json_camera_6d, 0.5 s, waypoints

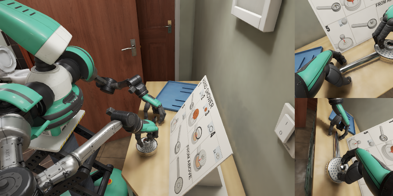R -5 182 772, 8 85 52, 67 -44 60, 38, tips 15 20 125, 24 73 125, 6 73 125, -10 40 66, -21 39 60. L 32 114 931, 0 98 22, -97 -5 22, 50, tips 15 -14 125, 24 -79 125, 7 -80 125, -10 -41 66, -21 -39 59. Base. Camera 611, -8 -84 -53
{"right": {"position": [-0.005, 0.182, 0.772], "rotation": [-0.738, -0.301, 0.603, 0.669, -0.437, 0.601], "gripper": 0.038, "thumb": [0.015, 0.020, 0.125], "index": [0.024, 0.073, 0.125], "middle": [0.006, 0.073, 0.125], "ring": [-0.010, 0.040, 0.066], "little": [-0.021, 0.039, 0.060]}, "left": {"position": [0.032, 0.114, 0.931], "rotation": [-0.226, 0.213, -0.951, -0.974, -0.048, 0.221], "gripper": 0.050, "thumb": [0.015, -0.014, 0.125], "index": [0.024, -0.079, 0.125], "middle": [0.007, -0.080, 0.125], "ring": [-0.010, -0.041, 0.066], "little": [-0.021, -0.039, 0.059]}, "base": [0.000, 0.000, 0.000]}

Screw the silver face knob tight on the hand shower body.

{"right": {"position": [-0.006, 0.182, 0.772], "rotation": [-0.738, -0.301, 0.604, 0.670, -0.437, 0.601], "gripper": 0.027, "thumb": [0.015, 0.027, 0.125], "index": [0.024, 0.068, 0.125], "middle": [0.006, 0.068, 0.125], "ring": [-0.010, 0.040, 0.067], "little": [-0.021, 0.039, 0.059]}, "left": {"position": [0.032, 0.114, 0.931], "rotation": [-0.231, 0.212, -0.950, -0.973, -0.052, 0.225], "gripper": 0.041, "thumb": [0.015, -0.019, 0.125], "index": [0.024, -0.074, 0.125], "middle": [0.007, -0.075, 0.125], "ring": [-0.010, -0.041, 0.066], "little": [-0.021, -0.038, 0.059]}, "base": [0.000, 0.000, 0.000]}
